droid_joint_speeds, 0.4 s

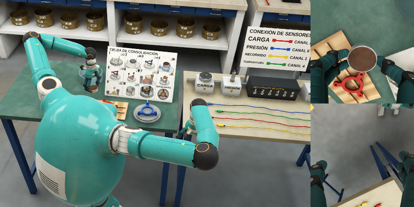R joints 65 111 -54 130 107 -81 -52, 297 -383 162, 0 0 -100, 0 100 0, 126, tips 0 -75 146, 12 74 147, -12 74 147. L joints 105 88 -109 116 -80 66 45, 385 344 81, -2 0 -100, 100 3 -2, 46, tips 0 33 145, 12 -31 146, -12 -30 146. Torso joints 484. Base. Camera -615 -771 1260, 62 42 -66, 58 -81 4

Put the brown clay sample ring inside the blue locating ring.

[0.00, 0.00, 0.00, 0.00, 0.00, 0.00, 0.00, 0.00, 0.000, 0.000, 0.000, 0.000, 0.000, 0.000, 0.000, 0.000, 0.000, 0.21, -0.09, 0.02, 0.19, 0.08, 0.07, 0.38, 0.75, 0.000, 0.000, 0.000, 0.000, 0.000, 0.000, 0.000, 0.000, 0.000, -0.001, 0.000, 0.000, 0.000]
